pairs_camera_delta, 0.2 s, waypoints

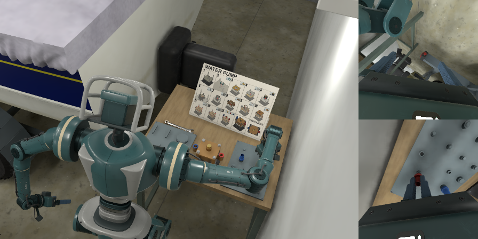R 414 202 1801, -6 69 72, -92 24 -31, 13. L -622 423 1933, 57 13 81, -82 -1 58, 110. Base. Camera 2283, 6 -69 -72

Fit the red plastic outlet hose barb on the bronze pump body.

R: position x=-18 y=-11 z=-12 rotation rx=+0.2 ry=-2.6 rz=-2.7 grip=-13
